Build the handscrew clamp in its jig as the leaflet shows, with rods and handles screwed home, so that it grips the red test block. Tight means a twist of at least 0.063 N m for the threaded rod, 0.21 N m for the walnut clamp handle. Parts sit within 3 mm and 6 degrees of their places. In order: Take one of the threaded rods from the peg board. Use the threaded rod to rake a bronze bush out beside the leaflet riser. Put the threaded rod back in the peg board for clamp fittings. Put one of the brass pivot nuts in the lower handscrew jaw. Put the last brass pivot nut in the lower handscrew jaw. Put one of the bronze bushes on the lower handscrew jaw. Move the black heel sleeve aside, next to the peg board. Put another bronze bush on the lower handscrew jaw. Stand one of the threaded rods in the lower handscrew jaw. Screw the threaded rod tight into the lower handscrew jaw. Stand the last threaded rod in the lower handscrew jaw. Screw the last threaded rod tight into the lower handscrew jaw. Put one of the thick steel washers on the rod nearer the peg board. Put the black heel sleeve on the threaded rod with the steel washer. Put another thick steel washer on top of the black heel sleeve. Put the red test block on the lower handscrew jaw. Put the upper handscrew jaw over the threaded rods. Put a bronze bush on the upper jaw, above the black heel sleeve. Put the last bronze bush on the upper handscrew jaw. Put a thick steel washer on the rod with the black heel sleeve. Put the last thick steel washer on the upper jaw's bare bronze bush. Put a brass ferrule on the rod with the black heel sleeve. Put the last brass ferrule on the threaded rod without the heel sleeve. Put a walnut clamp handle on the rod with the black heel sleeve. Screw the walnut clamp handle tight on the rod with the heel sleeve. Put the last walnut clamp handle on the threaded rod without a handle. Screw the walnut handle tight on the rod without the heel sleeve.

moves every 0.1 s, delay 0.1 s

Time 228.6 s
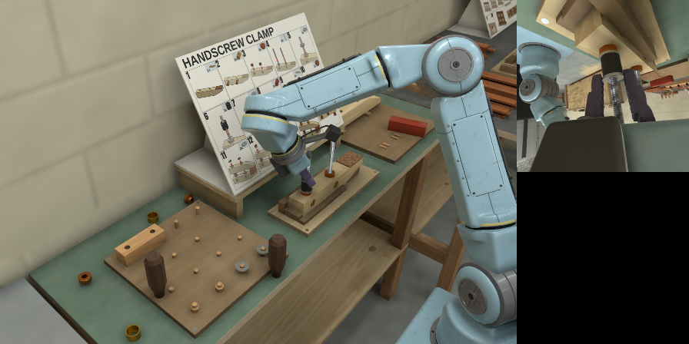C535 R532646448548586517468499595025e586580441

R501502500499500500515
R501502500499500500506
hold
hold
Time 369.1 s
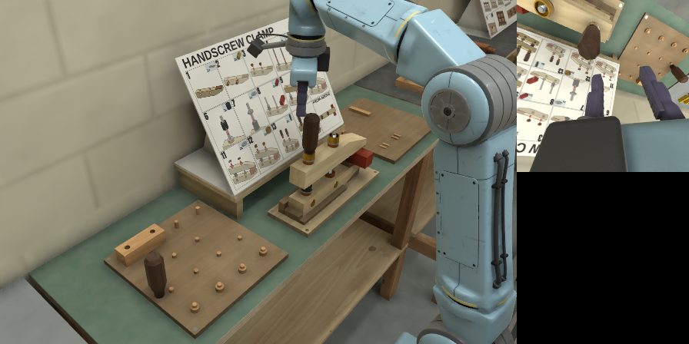C535 R520599444500600500501500400046e570566381

R464512469500469500497
R462516468499469500500
R461518468499469500500
R460519467500469500500
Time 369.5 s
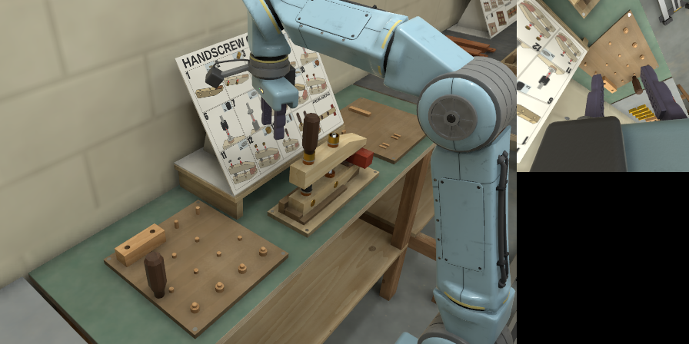C535 R506604432500600500541500409044e568566379

R460518467500469500500
R462518468500470500500
R462519469500470500500
R462521468500469500500
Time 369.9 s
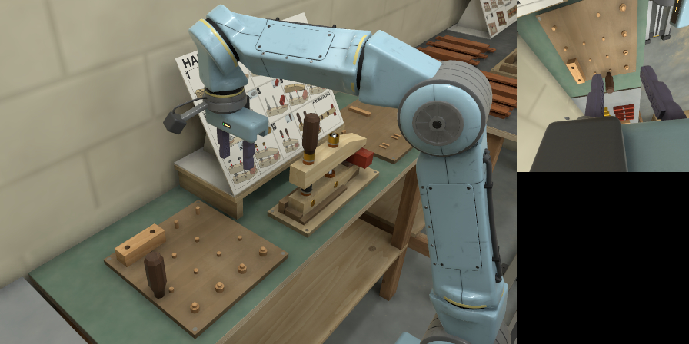C535 R488612418500600500578500438044e561568380

R463522469500469501500
R464524468500469501500
R466525469500470500500e476511506
R466526469500470500500
